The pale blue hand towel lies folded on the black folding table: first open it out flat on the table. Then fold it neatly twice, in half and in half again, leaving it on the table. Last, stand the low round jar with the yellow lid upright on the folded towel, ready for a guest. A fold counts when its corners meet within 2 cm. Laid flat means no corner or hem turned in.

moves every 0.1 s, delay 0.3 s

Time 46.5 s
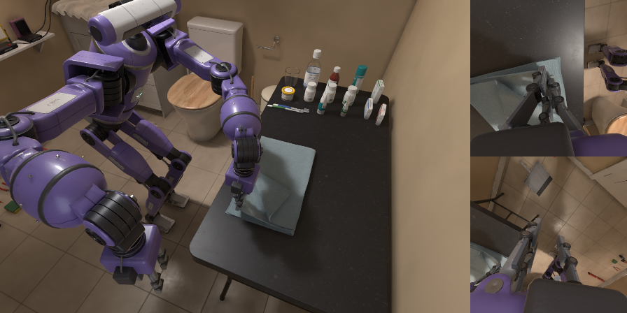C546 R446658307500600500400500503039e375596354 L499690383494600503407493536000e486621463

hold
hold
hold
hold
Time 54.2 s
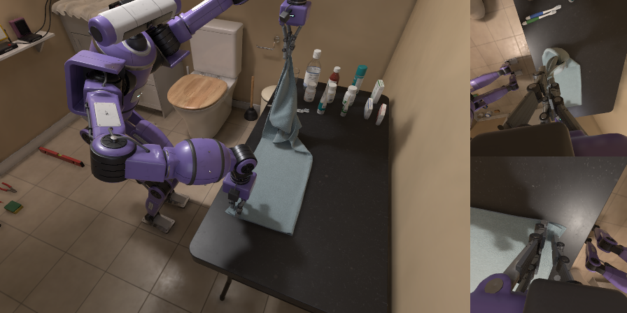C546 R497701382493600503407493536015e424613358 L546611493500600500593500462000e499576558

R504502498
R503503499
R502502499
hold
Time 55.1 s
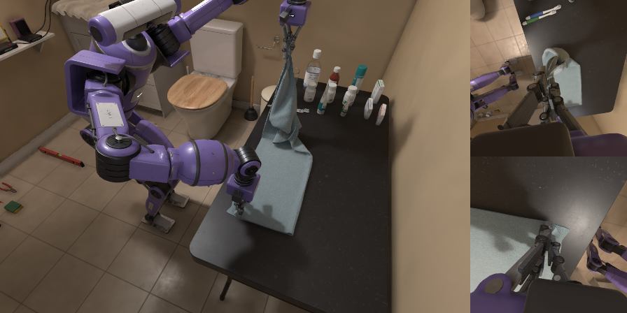C546 R499701381493600503407493536001e426614359 L546611493500600500593500462000e499576558

R500473502
R501473501
R501476501
R500486501
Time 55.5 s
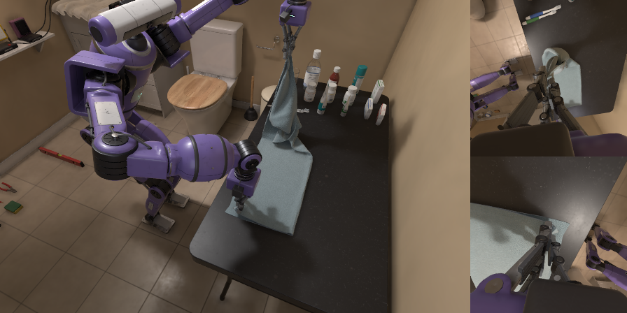C546 R500694382494600503407493536001e425611358 L546611493499600500593500462000e499576558

R500495501
hold
hold
hold
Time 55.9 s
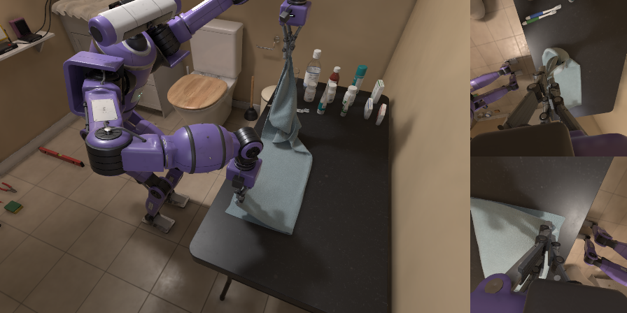C546 R500684382494600503407493536001e424608358 L546611493499600500593500462000e499576558

hold
R498479493498498496500e487487497 L504495506499499497500
R496457485497497492500e477479494 L510490511498499494500
R495447483496497491500e472477494 L511487513497500493500
R495450482496497491500 L512488512497500492500
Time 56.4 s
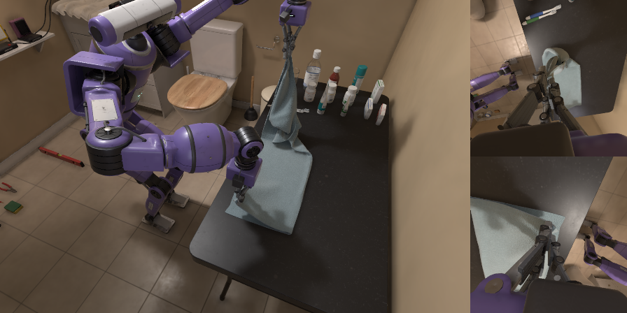C546 R500684382494600502407494536001e424608358 L546611493500600500593500462000e499576558

R497451481496497491500 L515489511497500492500
R498452480497498492500 L516488510497500493500
R498452479497499492500 L515488510497500493500
R498451479496499491500 L516488510497500492500
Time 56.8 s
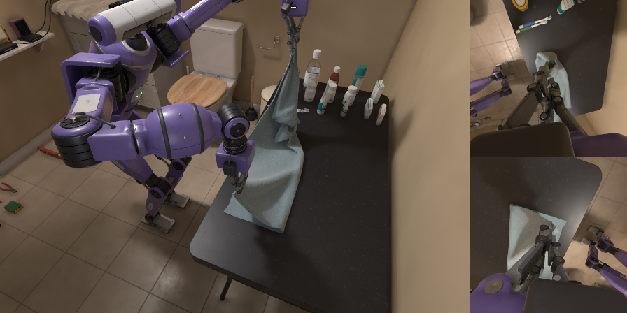C546 R498661374509600496405510531001e412598356 L552606499511599495592488463000e497575563

R498453478496500492500 L516488509497500492500
R500455477497500492500 L516488508498500493500
R502458475498500493500e492489502 L517490508498500493500
R503460473498501494500 L517491507498500494500
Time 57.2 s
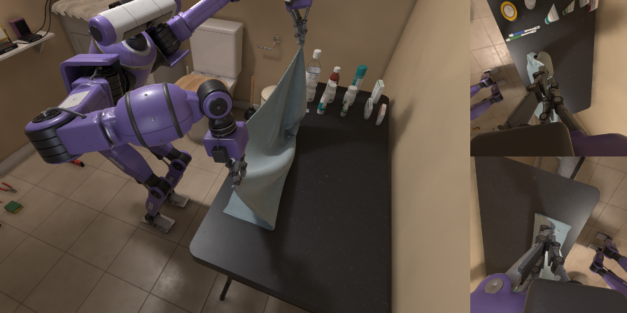C546 R497639365522597491407524528001e402594355 L559600503522597491590476464000e495576567

R505460473498502494500 L517490508498500494500
R507462472498502494500 L517490507498500494500
R509463471498502495500 L518491506498499494500e498497501
R511463470498503495500 L519491505497500495500
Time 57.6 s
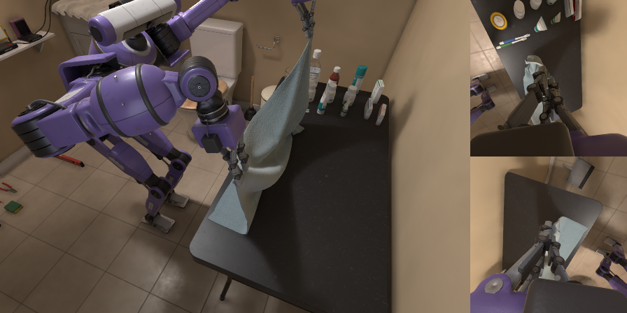C546 R498620354532594488410534528001e398590355 L566596506531594487587466464000e495576568

R513463470498503494500 L519490504497500494500
R515464471498503493500 L520490503498500493500
R519465472497502492500 L522488501497500492500
R523466473496502491500 L525487498496500491500
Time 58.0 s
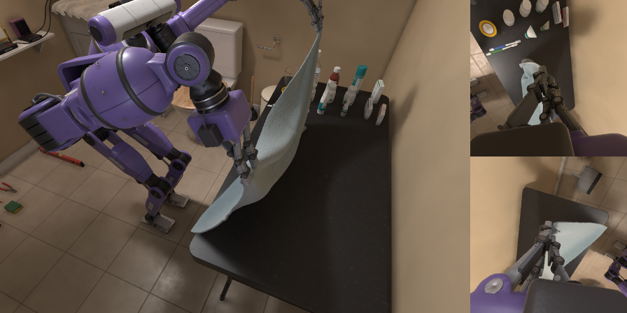C546 R502603340539591485415542531001e402586357 L574591509539591484584458466000e494575568

R529468477495502489500 L529485494496500489500
R536470480494501486500 L533483489495500487500
R539474482493501484500 L537481486494499484500e503499492
R540477483492501482500 L539480485493499482500
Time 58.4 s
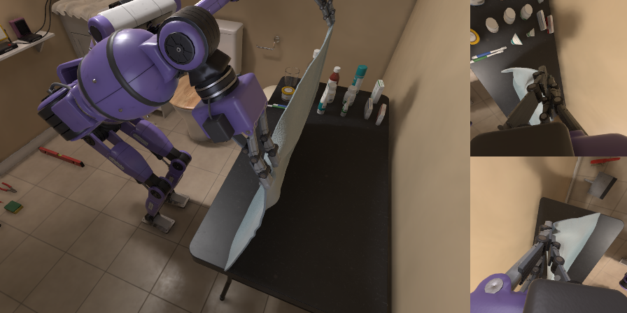C546 R511588328549585481421553532001e412582361 L585586509550584480578446468000e495575566

R540480484491501482500 L538479484493500482500
R539484484492501482500 L538482485493500482500
R539487485492500482500 L539486484493500482500
R538491485492500481500 L538488485492500482500
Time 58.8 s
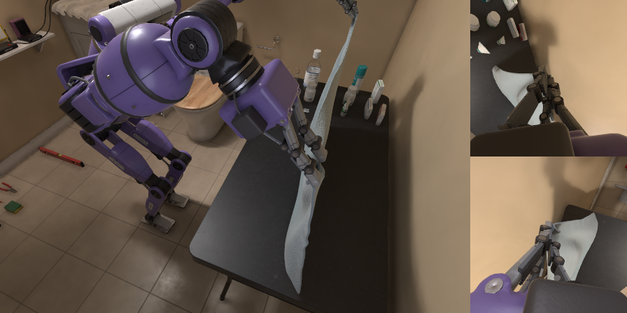C546 R528577321568569474436572526001e421580365 L601578503568568473564427474000e498575562

R537494485492500481500e507513499 L536492485492500482500e507510493
R536497485492500482500 L535496486493500482500
R535499486492500482500 L535499486493500482500
R535502487493500481500 L535502486492499482500
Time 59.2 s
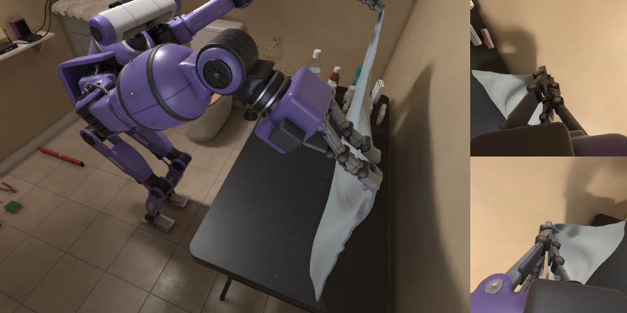C546 R545572314583546467457589518001e427584366 L618572496582546467543411483000e502579556

R535504487493500481500 L534504486492499482500
R532508487493500483500 L531509487493500483500
R518525492495501490500 L518525493496500489500
R503543498 L504542499499500497500e502520513
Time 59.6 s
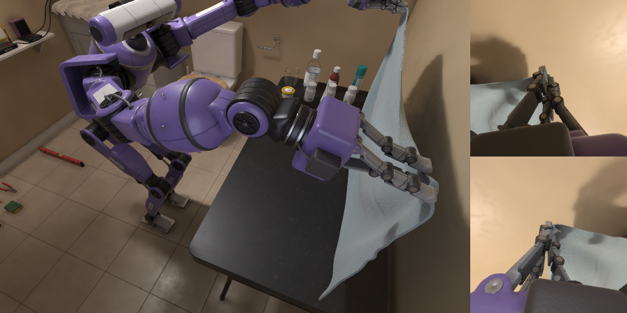C546 R561572308591519464482598508001e435591368 L634572490591519464518402493000e506585550

R492548502501500502500 L492547503501500503500e500515521
R488546505504500507500 L488545505503500507500e497509521
R488538507505500512500 L488538506505500512500
R488530507506499516500 L489529506506500516500
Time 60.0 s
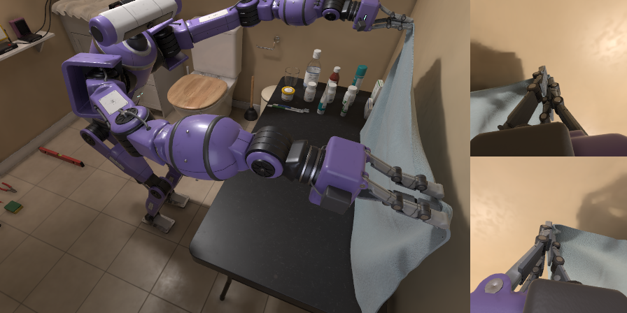C546 R567586305592508463493600503000e438601367 L640585487593508463507400497000e509595548

R487522506507499517500 L488522505507500517500
R487520505508500517500 L486520504507500517500
R486522506507500517500 L485522505507501518500
R484525508507500518500 L483524507507501518500
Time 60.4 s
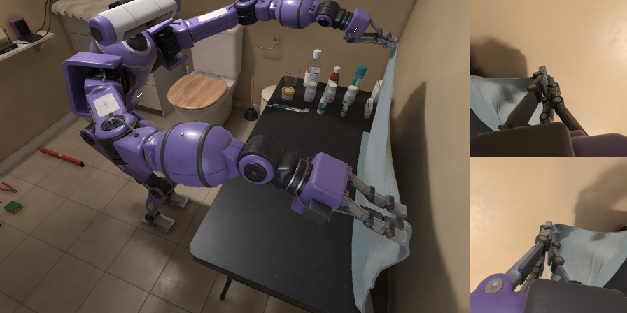C546 R561601307589528464474596510000e431603362 L635600490589528465526404490000e508595555

R480526508507500518500 L480526508507500517500
R478526510507500517500 L478527509507500517500
R475528510507500517500 L475528510507500518500e500495498
R473528510507500517500 L474528511508500518500e499495498
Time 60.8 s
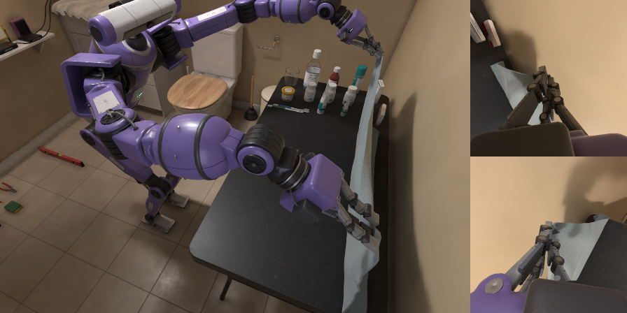C546 R555611310578554469450584520000e432600364 L628611492578553468550415480000e507593554

R471528511507500517500 L472528511508500517500e499497500
R470529512507500518500 L470530512507499517500
R469531513507500518500 L468531514507499517500
R467531514507500516500 L467531515507500517500
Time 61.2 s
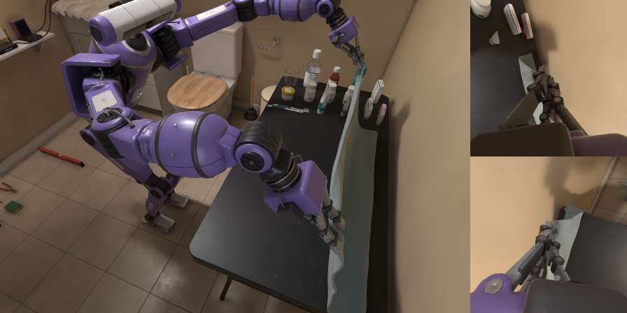C546 R543624315562575475431566528000e430598363 L616623497561575475569434472000e507592554

R466531514506500515500 L467531515506500516500
R466531513506500514500 L466530514506500514500
R467531513506500512500 L467531514505500512500e495502514
R467532513505500511500 L468532514504499510500
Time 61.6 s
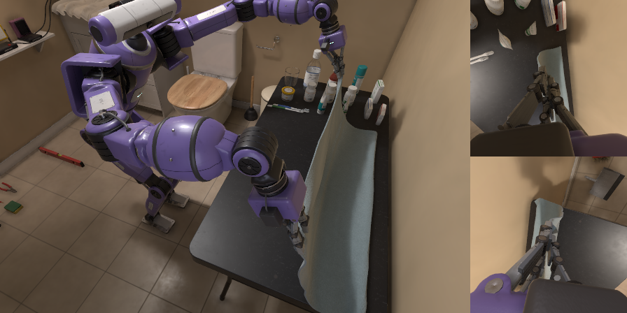C546 R529637321541590483417544534000e427599361 L602637503541590483583456466000e506592557

R467532513503500509500 L468532514503499508500
R467532513502500506500e472502490 L468533514503500507500
R468532513503500505500 L468532514502500505500
R468532513503500504500 L469532514502500504500
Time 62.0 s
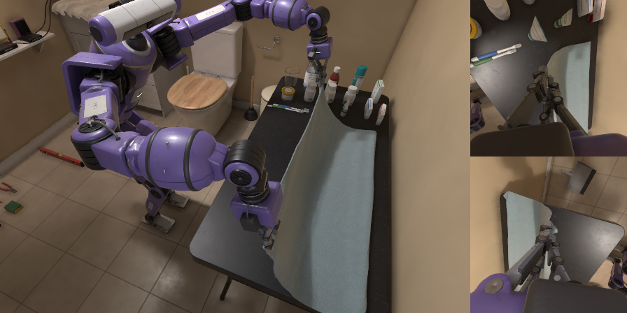C546 R514651327525596490411527536000e420602358 L587651508525596490589473464000e504594564

R469533513502500503500 L469532513502500504500
R469533513502500503500 L469532513501500504500
R468533513502500503500 L469532514501500504500e489503518
R468532513501500503500 L469532514501500503500e489503517
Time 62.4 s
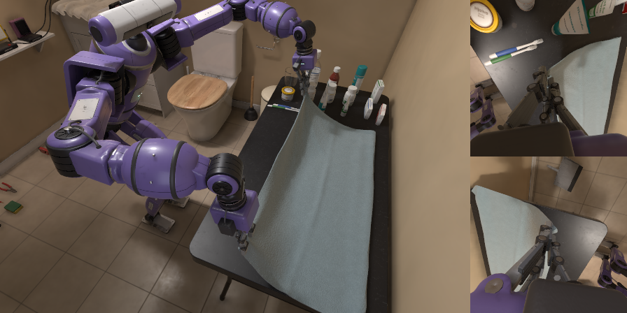C546 R500665332518598493409520537000e408603354 L573665514519598493591480463000e500597574

R469532513501500502500 L469532513e489503516
R469532513501500502500 L469532513500500502500
R471529511 L471529512
R474527510 L474527511
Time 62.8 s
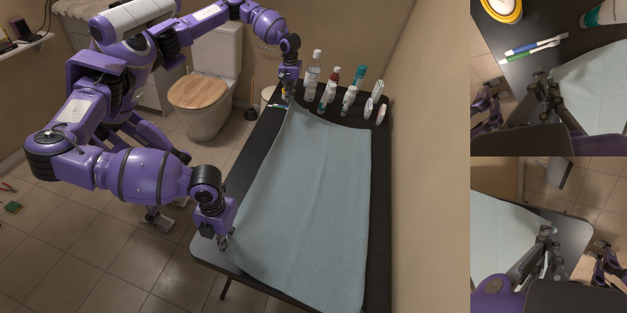C546 R486680338514599494408515537000e396604351 L559679520515599495592484463000e495599582

R477523509501500500500 L477523509
R480519508 L480519508
R482518508 L483517507
R484517507 L484517507
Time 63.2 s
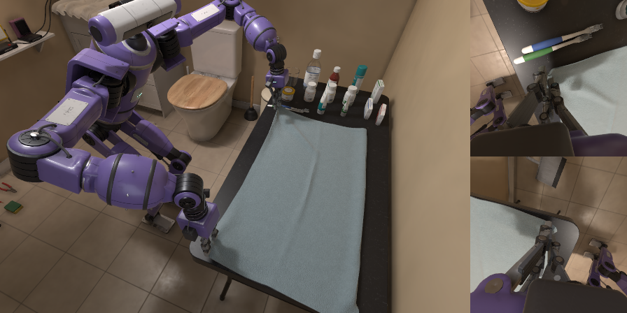C546 R474693343513599494408514537000e387604351 L547692525514599495592485463000e490601589

R490510504 L490510504
L496503501500500501500
L500500500
hold
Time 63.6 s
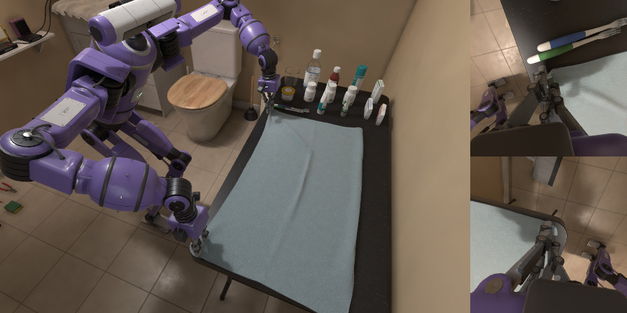C546 R466700346513599495408514537000e382604351 L539700528513599495592486463000e487602592

hold
hold
R489499502 L490499504
R478498504 L481499509501500500500
R474498506 L478499511
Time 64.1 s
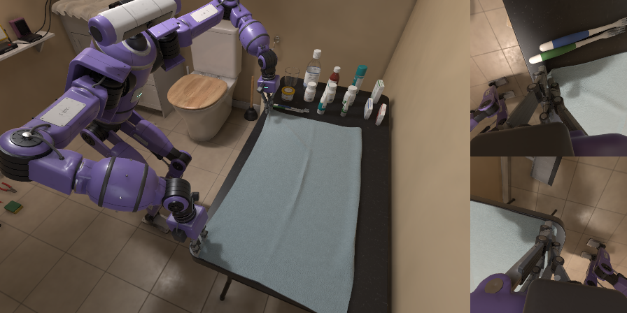C546 R466700346513599495408514537000e381604351 L539700528513599494592486463000e487602593

R479501507 L480501508
R489502504 L489502504500500500500
L497501501
R500500500
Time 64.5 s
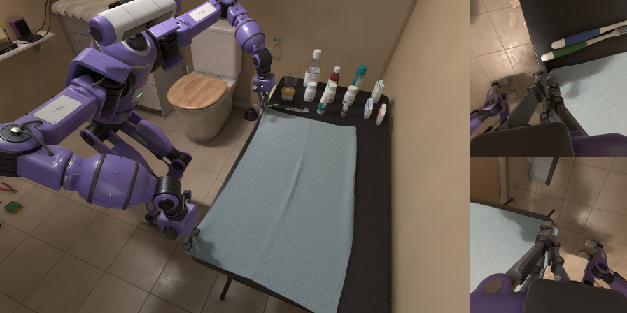C546 R458700348513599495408514537000e375601353 L533700531513599495592486463000e482601596

hold
hold
R500500500 L499500501
R498500502 L495500503
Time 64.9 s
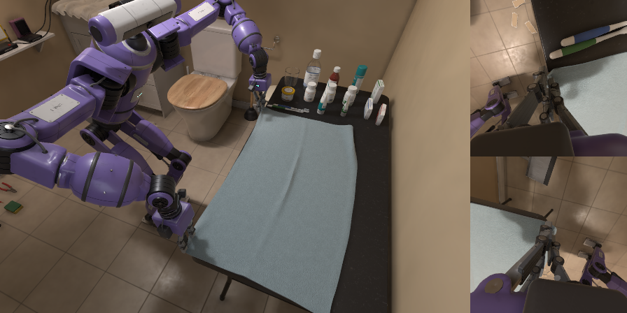C546 R456700349513599495408514537000e373600353 L530700532513599495592486463000e481600598

R496500503 L490500506
R495500504 L488500508
R495500504 L489500508
R497500502 L493500505
R499500501
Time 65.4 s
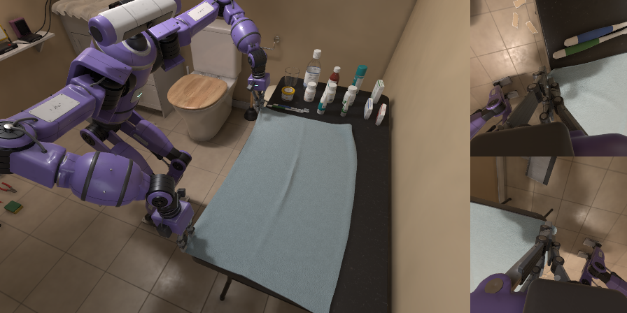C546 R455700350513599495408514537000e372599353 L528700533513599495592486463000e479600599

hold
hold
R499500501500500500516 L499500500499500500516
R498500501500500500530 L498500501499500500530
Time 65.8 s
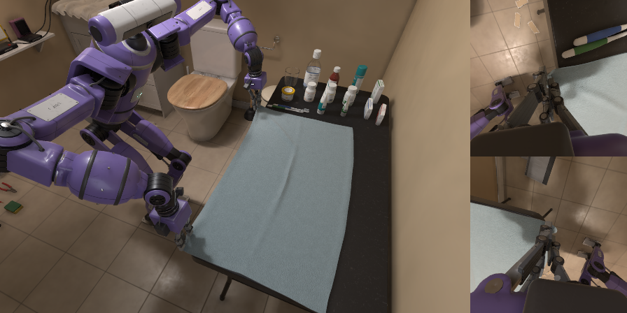C546 R453700351513599495408514537000e371599354 L524700535513599495592486463000e476599601

R497499501 L497500501
R497498501500500500538 L497498501500500500538
R497497501 L497497501
R497496501 L497496501
